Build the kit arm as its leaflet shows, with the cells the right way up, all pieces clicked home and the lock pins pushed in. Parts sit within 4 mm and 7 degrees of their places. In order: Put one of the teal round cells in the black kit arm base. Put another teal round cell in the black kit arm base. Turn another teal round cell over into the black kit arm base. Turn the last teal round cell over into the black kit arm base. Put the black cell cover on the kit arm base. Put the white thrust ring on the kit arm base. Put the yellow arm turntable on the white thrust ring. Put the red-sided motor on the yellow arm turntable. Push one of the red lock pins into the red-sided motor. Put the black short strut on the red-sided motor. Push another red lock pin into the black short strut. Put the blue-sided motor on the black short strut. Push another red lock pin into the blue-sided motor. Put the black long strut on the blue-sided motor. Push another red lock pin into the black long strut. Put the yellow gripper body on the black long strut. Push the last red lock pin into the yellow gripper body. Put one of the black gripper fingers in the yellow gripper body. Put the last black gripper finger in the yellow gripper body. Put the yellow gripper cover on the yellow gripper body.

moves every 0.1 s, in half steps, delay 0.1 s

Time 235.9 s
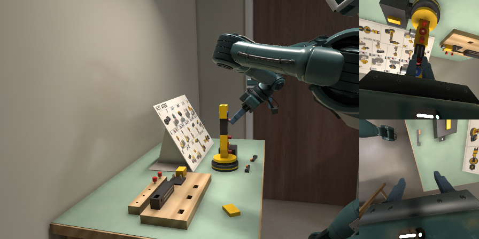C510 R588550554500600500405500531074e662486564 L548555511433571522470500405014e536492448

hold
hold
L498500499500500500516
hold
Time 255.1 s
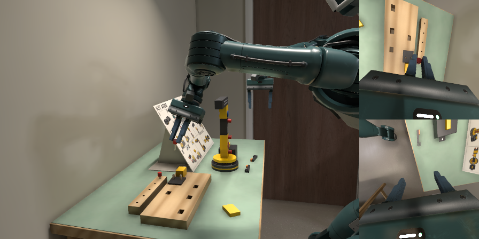C510 R588550554500600500405500531074e662486564 L494558466458588476412469537014e516494406

L547464505528476499500e503480474
L550468509528476499500
L552472510526476498500
L554476513526474498500
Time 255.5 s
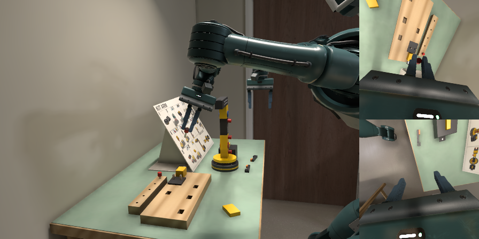C510 R588550554500600500405500531074e662486564 L505550467461592489408463513014e516490399

L557480517526472498500
L560484519524472497500
L564488521525472495500
L565492523525470495500
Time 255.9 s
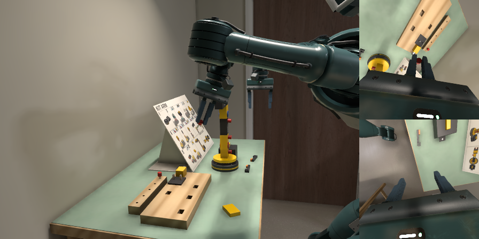C510 R588550554500600500405500531074e662486564 L517545470464593499408464487014e516489399

L565498526523470494500
L568500530523472492500e505492532
L568500530524472493500
L567500527523470494500
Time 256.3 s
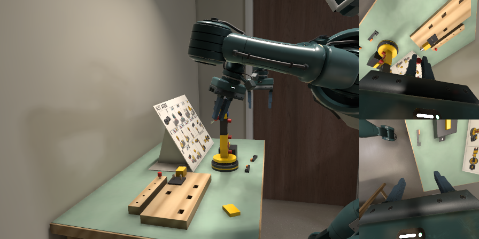C510 R588550554500600500405500531074e662486564 L532544476467594508412473461014e517488404

L568500530522470493500
L567500532524470493500
L568500530524470493500
L567498527523472494500
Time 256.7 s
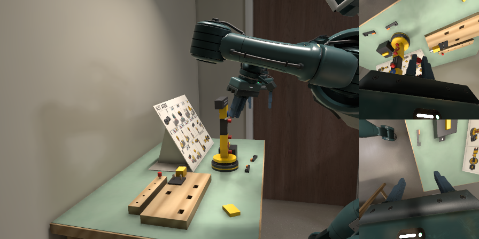C510 R588550554500600500405500531074e662486564 L547544483468593518423485438014e519488413

L569498528523470494500
L565500531523470494500
L558498531522472496500e528490558
L546498532520474501500e532486558
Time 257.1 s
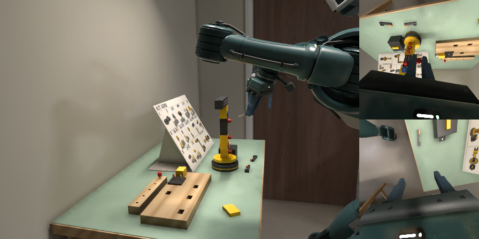C510 R588550554500600500405500531074e662486564 L561544489467591527438500421014e523487425

L529498534516474509500e538486559
L514498537512476516500
L496496541508478523500
L484494542505480528500
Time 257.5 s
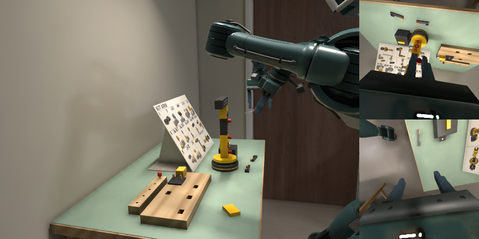C510 R588551554500600500405500531074e662486564 L568544496456585530454508411014e531484438

L475494541503482529500
L470494538502484526500
L463496530502488517500
L463500519501494507500
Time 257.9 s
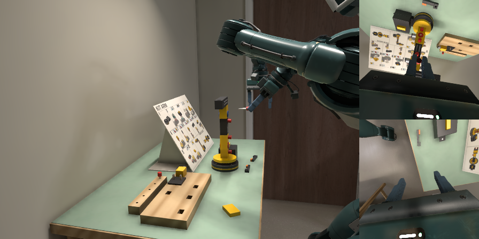C510 R588550554500600500405500531074e662486564 L563543505436573524467502406014e540482449

L475500509
L492500502
hold
hold
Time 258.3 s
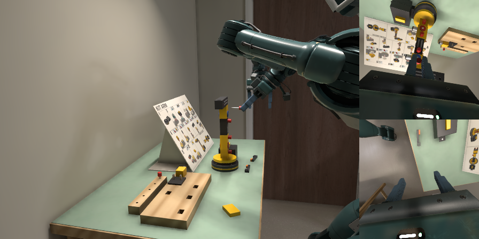C510 R588550554500600500405500531074e662486564 L558543508433571522469501405014e540483449

L495500502499500502500
L489500503
L486500506
L486500506
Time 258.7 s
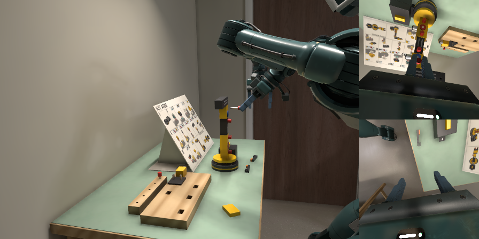C510 R588550554500600500405500531074e662486564 L557543509432570522469500405014e540483449

L486498504
L486498504
L489500503
L495502502
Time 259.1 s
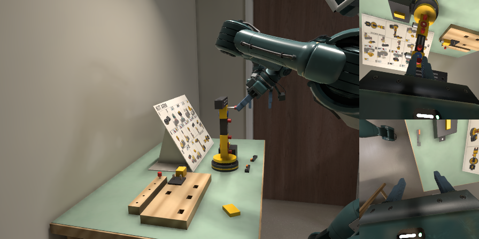C510 R588550554500600500405500531074e662486564 L554542510433570522469500405014e538483447

L497500501
hold
hold
hold
L496500503e501492498
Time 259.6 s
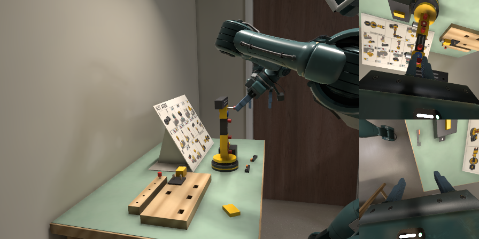C510 R588550554500600500405500531074e662486564 L553542510433570522469500405014e538483447

L492500502
L486500506
L479500509
L477500508
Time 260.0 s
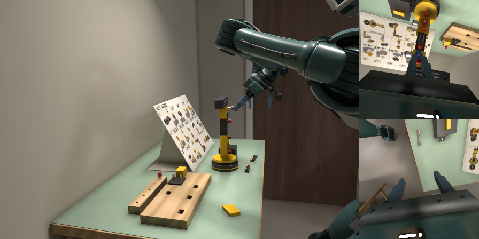C510 R588550554500600500405500531074e662486564 L551542511432570522469500405014e538482446

L481500506
L488500505
L494500503
hold
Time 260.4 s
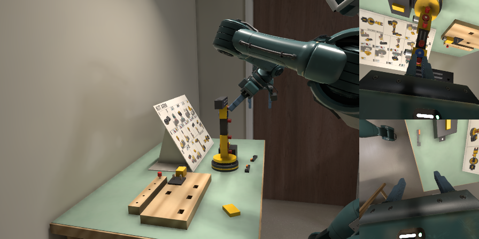C510 R588550553500600500405500531074e662486564 L547542512433571522469500405014e537483445

L497500501
hold
hold
L497500501500500500516
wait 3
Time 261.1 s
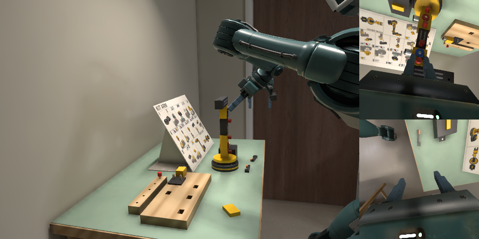C510 R588550554500600500405500531074e662486564 L547542512433571522469500405026e536483445

hold
hold
L514500496
L525500491
L533504481498504499500
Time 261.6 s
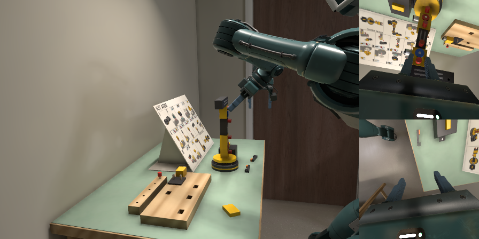C510 R588550554500600500405500531074e662486564 L548542511433571522469500405030e537483445

L532508470495510497522
L512516457489518494500
L490524447486526492500e461496450
L477528442484530491500
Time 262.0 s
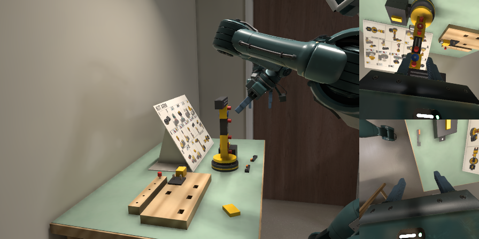C510 R588550554500600500405500531074e662486564 L553544505436573524462497408044e535483443

L473528440484532491500
L473530440481532492500
L473530440481532492500
L474528443482532491500
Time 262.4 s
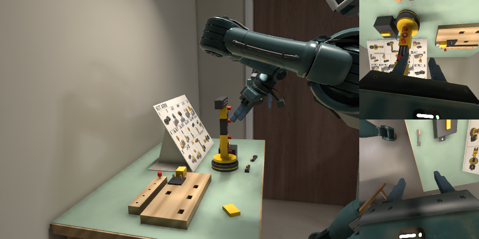C510 R588550553500600500405500531074e662486564 L548550492447580529441490420052e525483428

L473528445482530491500e471506414
L468528449484530491500e480510419
L466528457484532491500e484512421
L463530464482532491500
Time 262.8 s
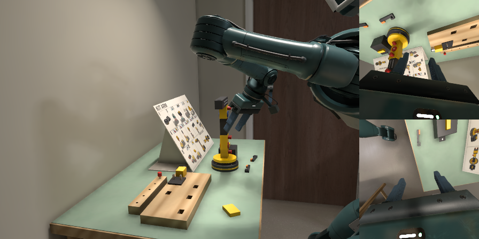C510 R588550554500600500405500531074e662486564 L542557480459586530423485438052e518486409

L459528471481532492500
L456528481483532493500
L454528489484532491500
L450528496482532491500
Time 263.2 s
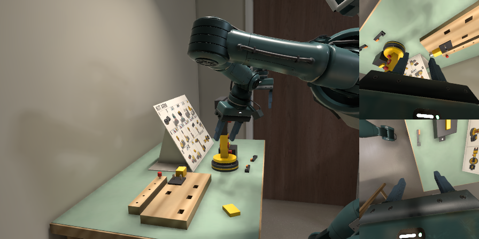C510 R588550554500600500405500531074e662486564 L533563474472592527409484461052e516489395

L447528501481532492500
L443526508483532493500
L440526515483532493500
L440528518484532491500
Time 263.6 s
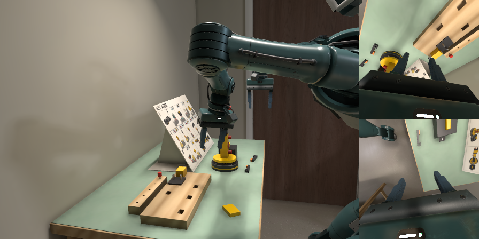C510 R588550554500600500405500531074e662486564 L522569474484597520402487486052e516492393

L439526520484534491500e498516538
L438526519483534493500e499516547
L439526517483532493500
L443528517485530494500
